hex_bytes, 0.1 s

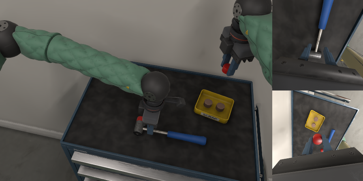R 287 565 559, -1 100 0, 23 0 -97, 29. L 55 765 472, 0 100 -1, -23 -1 -97, 42. Camera 817, 0 77 64, 100 0 0

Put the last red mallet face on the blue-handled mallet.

800800800800800800FF4800800800800800800AA3
